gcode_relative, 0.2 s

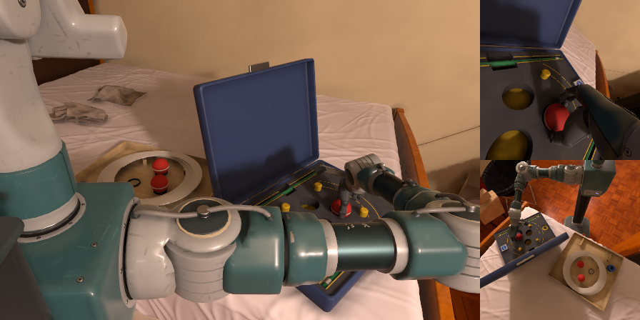R 465 -562 54, 0 0 -100, 92 -38 0, 53, tips 14 10 124, 24 78 126, 6 78 125, -10 42 58, -22 41 52. Base. Camera -210 -178 648, 84 -9 -53, -9 -100 4

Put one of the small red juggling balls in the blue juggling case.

G91 G1 X0.9 Y0.4 Z0.8 A0.0 B0.0 C0.0 S38.7
M100 (thumb) 0.0 -5.9 0.6
M100 (index) 1.1 2.4 0.9
M100 (middle) 0.0 3.4 0.7
